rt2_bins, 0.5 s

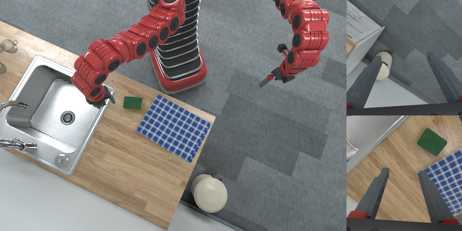R 506 -530 255, 2 -6 -100, -1 100 -6, 53. L 655 169 240, 0 0 -100, 0 100 0, 80. Camera 803 -337 1138, -17 6 -98, 35 94 0

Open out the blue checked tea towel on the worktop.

0 216 118 132 84 110 158 86 128 128 128 128 128 128 0
